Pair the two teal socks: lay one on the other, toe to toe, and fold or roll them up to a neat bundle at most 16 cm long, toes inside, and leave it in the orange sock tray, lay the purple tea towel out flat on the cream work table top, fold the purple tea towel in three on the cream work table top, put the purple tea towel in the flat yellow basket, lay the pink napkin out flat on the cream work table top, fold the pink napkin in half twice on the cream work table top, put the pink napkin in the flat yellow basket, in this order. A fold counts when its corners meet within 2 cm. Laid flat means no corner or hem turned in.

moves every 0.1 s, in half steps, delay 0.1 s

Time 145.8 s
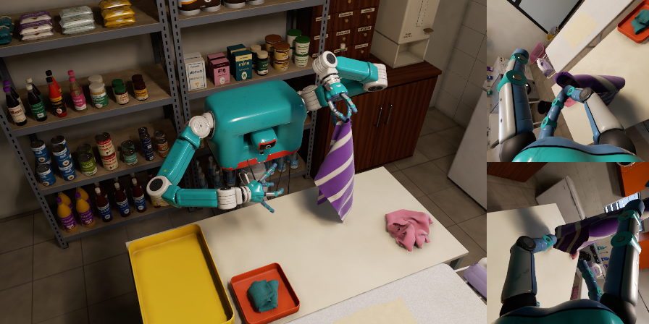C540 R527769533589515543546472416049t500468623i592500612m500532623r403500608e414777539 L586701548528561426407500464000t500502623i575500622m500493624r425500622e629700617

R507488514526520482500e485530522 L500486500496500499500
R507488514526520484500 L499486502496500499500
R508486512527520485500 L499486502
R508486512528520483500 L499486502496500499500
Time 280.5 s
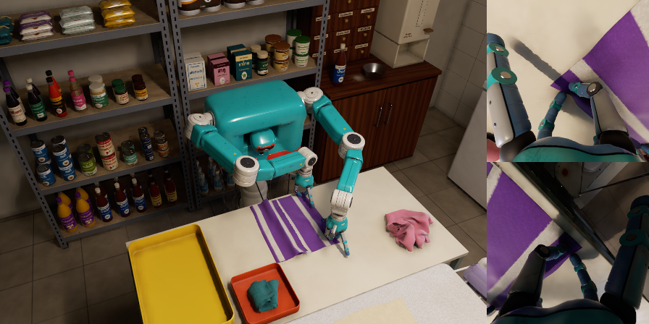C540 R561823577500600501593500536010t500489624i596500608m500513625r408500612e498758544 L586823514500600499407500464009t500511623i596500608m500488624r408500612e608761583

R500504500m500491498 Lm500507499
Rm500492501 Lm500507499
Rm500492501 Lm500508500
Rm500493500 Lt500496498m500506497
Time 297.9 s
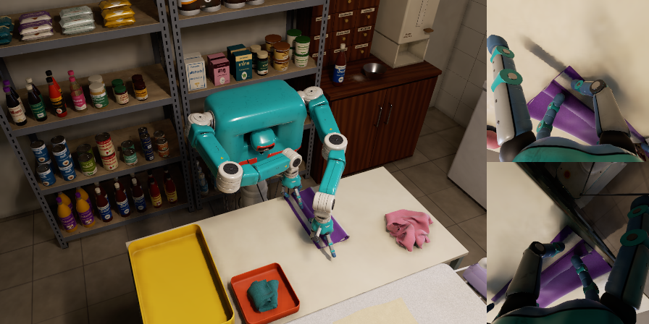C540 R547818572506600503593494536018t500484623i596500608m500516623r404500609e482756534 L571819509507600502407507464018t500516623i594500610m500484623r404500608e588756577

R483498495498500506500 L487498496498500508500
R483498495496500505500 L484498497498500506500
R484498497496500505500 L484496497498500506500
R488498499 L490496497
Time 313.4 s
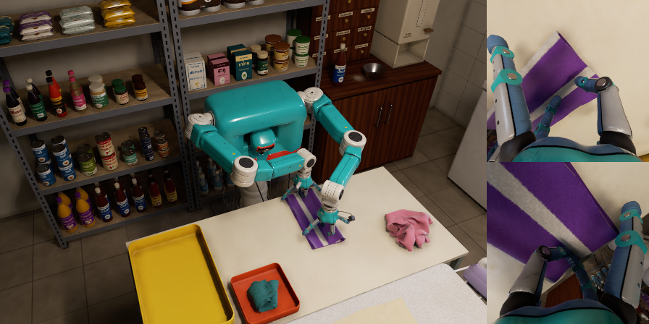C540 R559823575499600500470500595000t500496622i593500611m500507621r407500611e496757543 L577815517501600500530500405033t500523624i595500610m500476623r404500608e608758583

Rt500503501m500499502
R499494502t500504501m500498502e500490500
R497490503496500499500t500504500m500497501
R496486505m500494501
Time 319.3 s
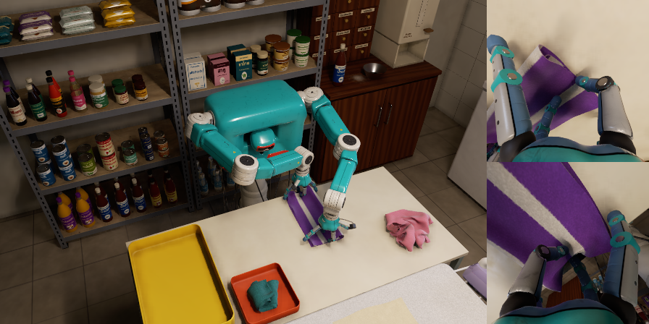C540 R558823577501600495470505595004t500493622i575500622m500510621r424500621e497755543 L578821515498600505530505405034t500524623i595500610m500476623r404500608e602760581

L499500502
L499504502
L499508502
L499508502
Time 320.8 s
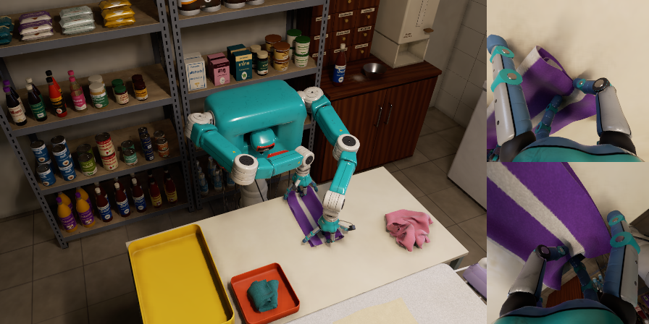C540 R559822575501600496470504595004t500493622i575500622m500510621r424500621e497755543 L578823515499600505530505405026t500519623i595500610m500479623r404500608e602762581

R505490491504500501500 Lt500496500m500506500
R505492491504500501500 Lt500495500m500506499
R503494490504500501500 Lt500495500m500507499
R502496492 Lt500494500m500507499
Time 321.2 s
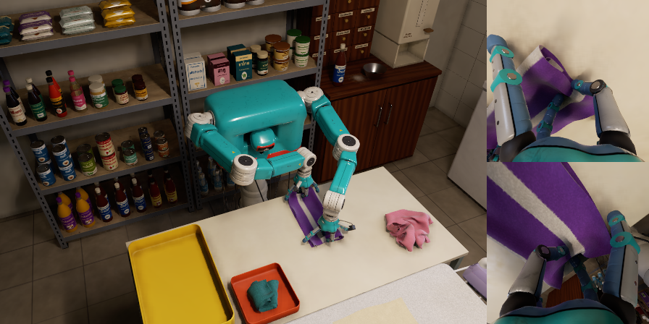C540 R560821573500600499470501595004t500493622i575500622m500510621r424500621e496755542 L578823515498600505530505405017t500515624i595500610m500484624r404500608e602761581

R502496494501500502500 Lt500494500
Lt500494499m500506499
Lt500493499i501500499m500506499
Lt500498499m500506500
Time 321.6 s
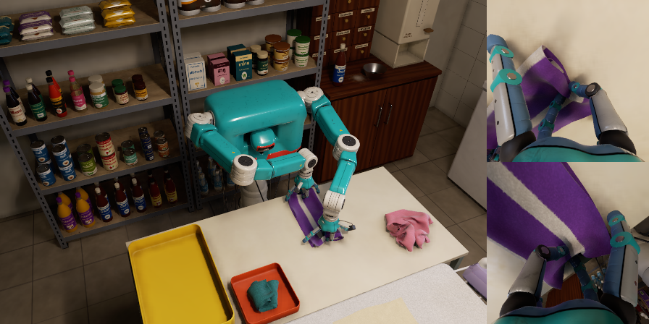C540 R560821572499600500470500595004t500493621i575500622m500510621r424500621e496755542 L578823515499600505530505405009t500510624i595500610m500488624r404500608e602761581

Lm500506500
Lm500506500
Lt500494498m500505497r501500501
R500494500t500507496m500489494 L499500502t500489495i499500500m500510493r503500503
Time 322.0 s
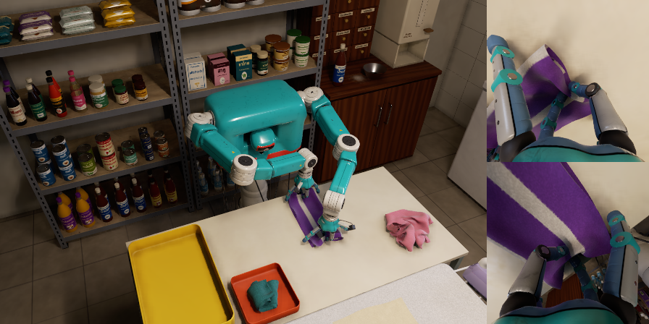C540 R560821572499600499470500595004t500493621i575500622m500510621r424500621e496755542 L577823515498600505530505405003t500509624i594500610m500493624r404500608e602761581

R500488500t500508495m500488493 L499494504498500499500t500486493i497500503m500515490r505500504
R502482501m500487493 L498482508t500488493i495500504m500516490r505500504
R502476501 L497472510496500499500i495500504r505500504
R501474498 L497466510494500498500i495500503r505500504
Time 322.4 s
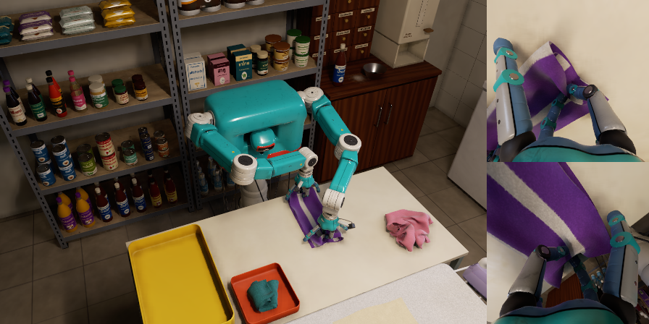C540 R560819572499600500470500595003t500493621i575500622m500510621r424500621e496754542 L577821516499600504530504405000t500506623i590500614m500493622r409500612e604761581

R499472498 L495464509i496500503r506500504
R499470498 L495464509498500499500i497500502r506500504
R501468498 L495464509i496500503r506500504
R501466498 L500464508i498500501r506500503
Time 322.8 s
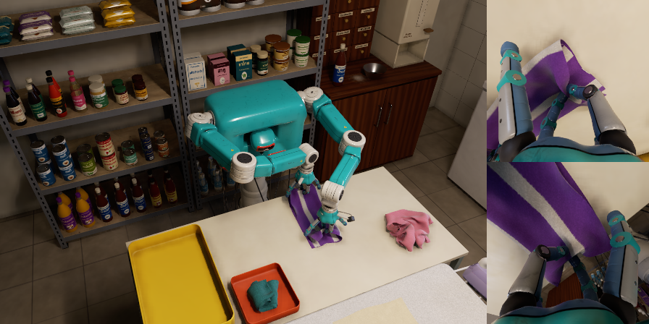C540 R560813571499600500470500595003t500493621i575500622m500509621r424500621e495751542 L576814518500600501530501405000t500506623i585500617m500494622r415500617e608758582

R500468500 L500464508498500499500r506500503
R500470500 L498466508i501500500r505500503
R500476500 L498472506r505500502
R500482500 L497480503e500500500
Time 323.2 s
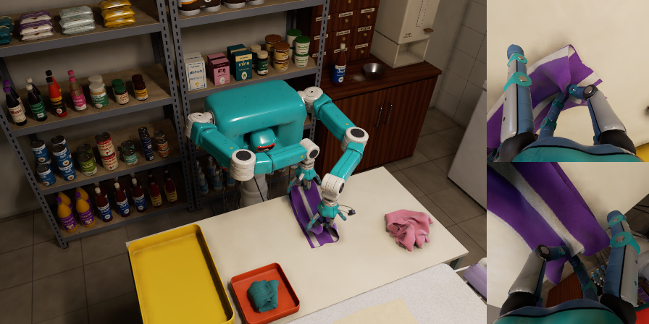C540 R561807570499600499470500595003t500493621i575500622m500509621r424500621e495747541 L576807519500600500530500405000t500506623i582500619m500494622r421500621e610754583

Li501500499
Li498500501
Li497500502
Li497500502
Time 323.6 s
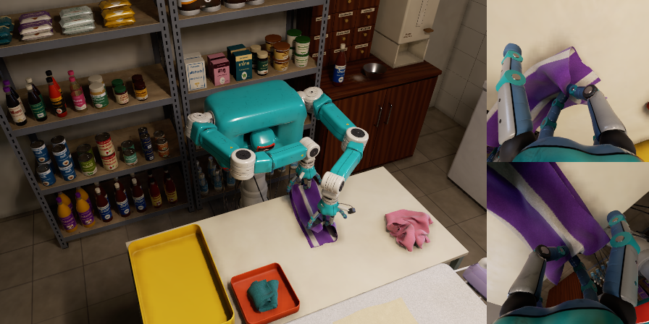C540 R561805570499600500470500595003t500493621i575500622m500509621r424500621e495746541 L576805519500600500530501405000t500506623i583500619m500494622r425500622e610754583

L499496502
Li499500500
Li501500499
Li500500499
Li498500501
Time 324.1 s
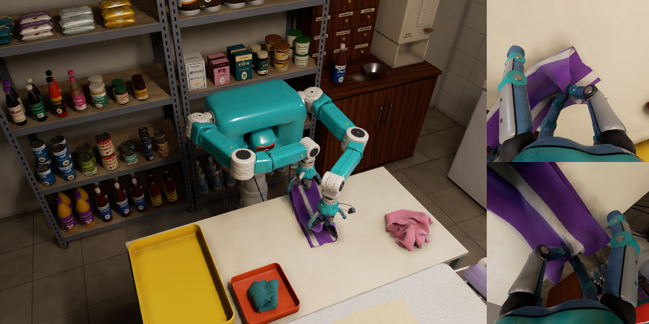C540 R561805570499600500470500595003t500493621i575500622m500509621r424500621e495746541 L576805519500600501530501405000t500506623i580500620m500494622r425500622e610754583

L499498502i496500502
R499504502 L500504500i496500502
R499510502 L501514498
R499518504 L501522496i498500501
R498524506 L502526494
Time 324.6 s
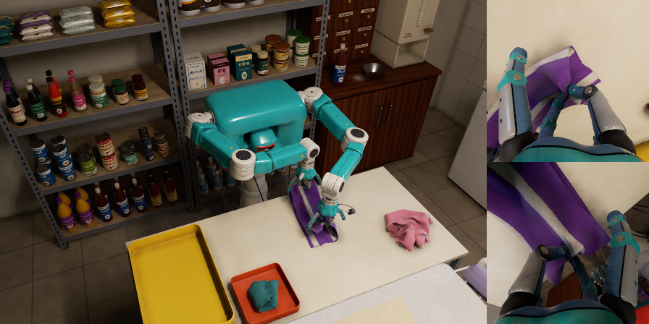C540 R561807570499600500470500595003t500493621i575500622m500509621r424500621e495748541 L576808519500600500530500404000t500506623i577500621m500494622r425500622e609756583

R498528506 L504528493
R498528506 L504528493502500501500i499500500
R498526506e501510502 L502526494
R499526504 L501524496502500501500
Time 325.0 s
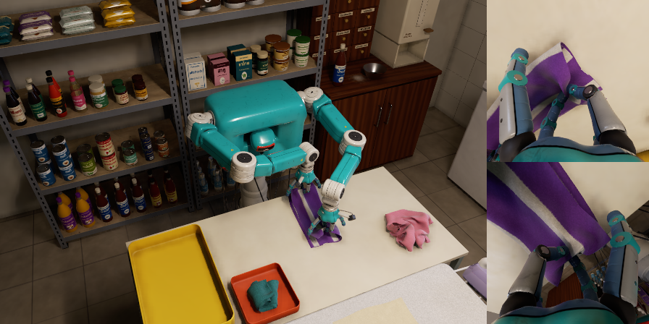C540 R561813571499600500470500595003t500493621i575500622m500509621r424500621e496751542 L577814517500600501530501405000t500506623i575500622m500494622r425500622e608758582

R499524504 L501524496
R496522505 L501524496502500501500
R497518503 L501516496
R499512504 L499510498
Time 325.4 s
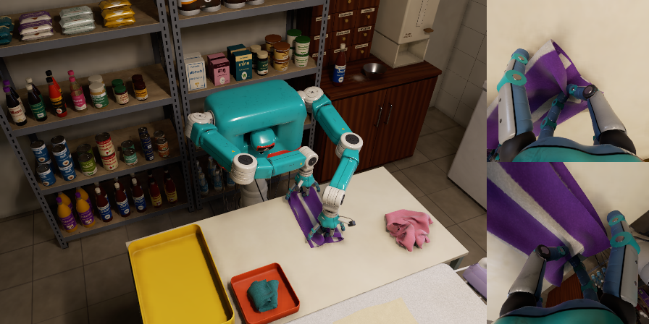C540 R560819572499600500470500595003t500493621i575500622m500509621r424500621e496753542 L578820516499600503530503405000t500506623i575500622m500494622r425500622e605760582

hold
hold
hold
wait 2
L499498502
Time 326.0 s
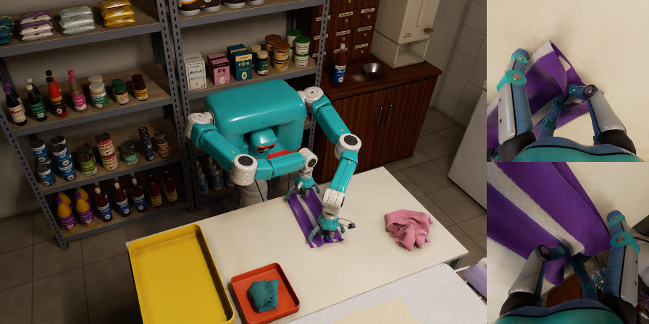C540 R560821572499600500470500595003t500493621i575500622m500509621r424500621e496754542 L577821515499600503530503405000t500506623i575500622m500494622r425500622e603761581

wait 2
L498494499
L494492498
L492490498
L494492498
L496494501
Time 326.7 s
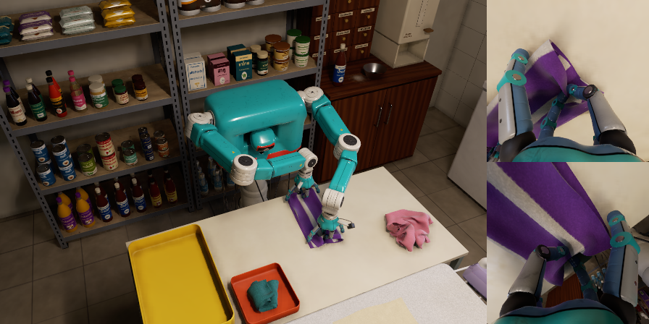C540 R560821572499600500470500595003t500493621i575500622m500509621r424500621e496754542 L577821515499600503530503405000t500506623i575500622m500494622r425500622e603761581

hold
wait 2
Lt500493495i503500499m500511493r497500499
Lt500507499i511500494m500496498r489500494
Lt500521501i515500491m500480501r483500490
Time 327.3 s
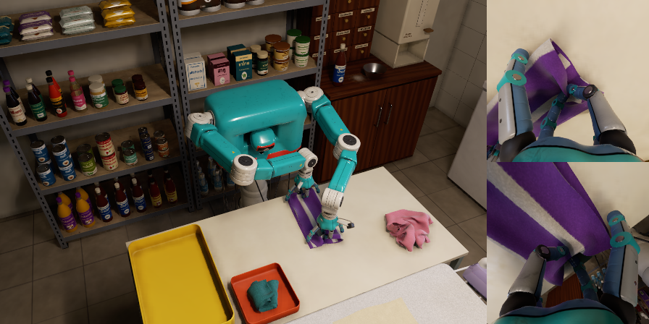C540 R560821572499600500470500595003t500493621i575500622m500509621r424500621e496754542 L576820515499600503530503405000t500506622i577500621m500494622r423500621e602760581

Lt500524501i517500489m500476501r484500490
Li512500491m500479502r489500492
Lm500489501r494500495
Lt500502500i502500498
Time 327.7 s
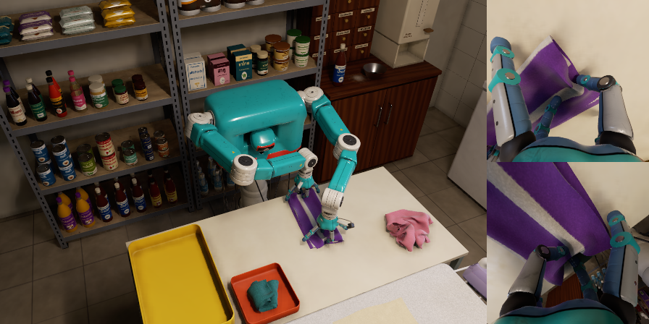C540 R560821572499600500470500595003t500493621i575500622m500509621r424500621e496754542 L576820515499600503530503405044t500530623i595500610m500472623r406500610e602760581

Lr497500497
Li502500498
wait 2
L501490502502500501500i502500498
L501484502i502500498
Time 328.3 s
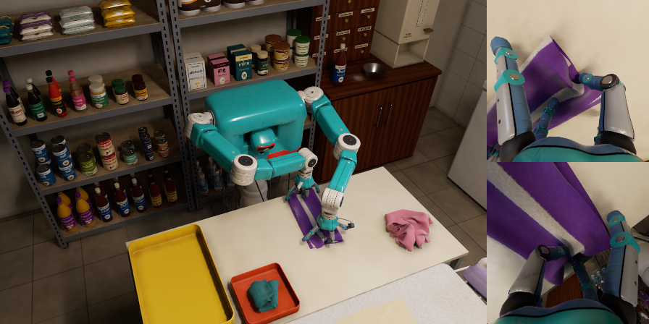C540 R560821572499600500470500595003t500493621i575500622m500509621r424500621e496754542 L576820515499600504530504405047t500531623i592500612m500470623r406500611e602760581

L501482502i502500498
L503484503i502500498
L503488503
hold
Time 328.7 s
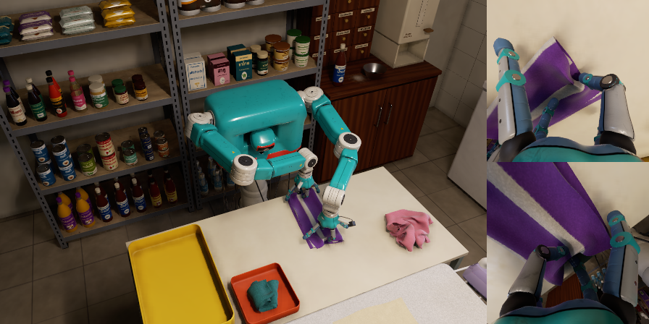C540 R560821572499600500470500595003t500493621i575500622m500509621r424500621e496754542 L577817515499600504530504405047t500531623i590500614m500470623r406500611e603759581

hold
Li504500497
L499498502
L498502501
L496508501i503500497
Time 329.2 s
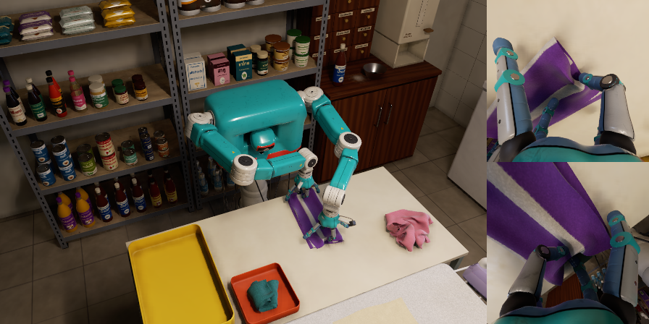C540 R560821572499600500470500595003t500493621i575500622m500509621r424500621e496754542 L577817515499600504530504405047t500531623i593500612m500470623r406500611e603759581

L496510501i503500497
L496510501i503500497
hold
hold
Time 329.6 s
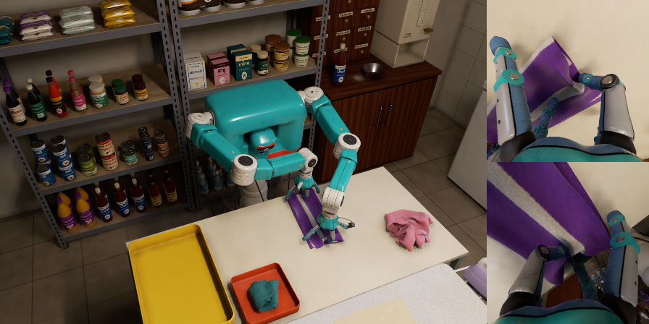C540 R560821572499600500470500595003t500493621i575500622m500509621r424500621e496754542 L576819515499600504530504405047t500531623i593500611m500470623r406500611e602760581

hold
L499502502
L499506502
L499508502
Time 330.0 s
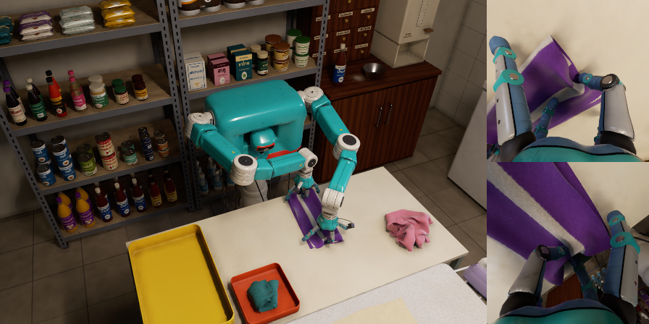C540 R560821572499600500470500595003t500493621i575500622m500509621r424500621e496754542 L576821515499600504530504405047t500531623i593500611m500470623r406500611e602761581

L499508502
L499508502
L502506501
L502502501
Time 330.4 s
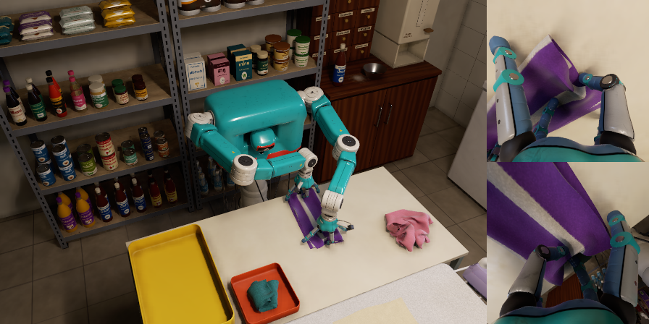C540 R560821572499600500470500595003t500493621i575500622m500509621r424500621e496754542 L576823515499600504530504405047t500531623i593500611m500469623r406500611e601762581

hold
hold
R502494494
R502490486 L499498502
R503488482
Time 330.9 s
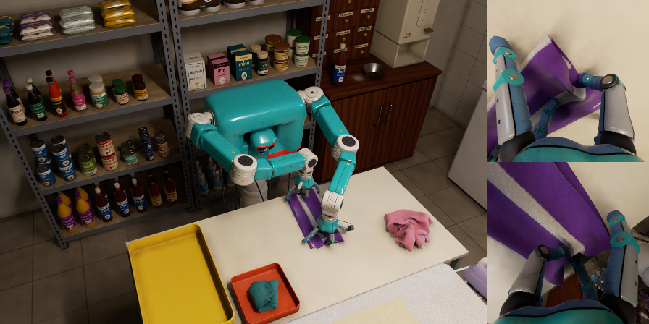C540 R560820571499600500470500595003t500493621i575500622m500509621r424500621e496754542 L576823515499600504530504405048t500531623i593500611m500469623r406500611e601762581

R506486481
R505486483
R504488487
R502494492
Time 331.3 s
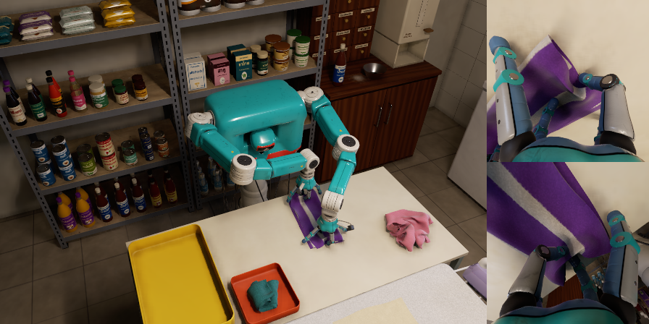C540 R561818567499600500470500595003t500493621i575500622m500509621r424500621e495753542 L576823515499600504530504405047t500531623i593500611m500470623r406500611e601762581

hold
Lm500499500
hold
Lt500496500m500504500r498500498
Lt500495500m500505500
Lt500495500
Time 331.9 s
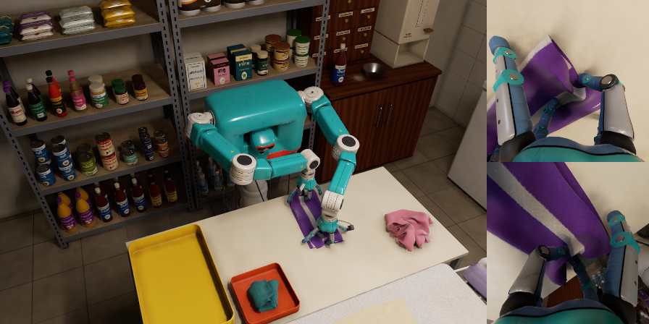C540 R562818566499600500470500595003t500493621i575500622m500509621r424500621e495753542 L576823515499600504530504405043t500528623i593500611m500471623r407500611e601762581

Lt500495500m500505500
Lt500495500m500505500r497500497
Lt500495500m500505500
Lt500495500m500505500
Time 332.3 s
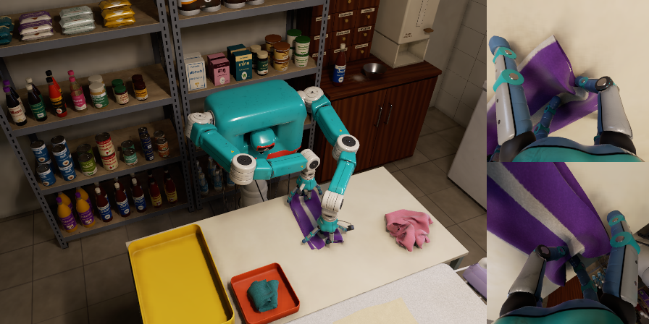C540 R562818566499600500470500595003t500493621i575500622m500509621r424500621e495753542 L576823515499600504530504405034t500523623i593500611m500475623r407500611e601762581

R498496499 Lt500495500m500505500
Lt500495500m500506500
Lt500495500m500506500
Lt500495500m500506500
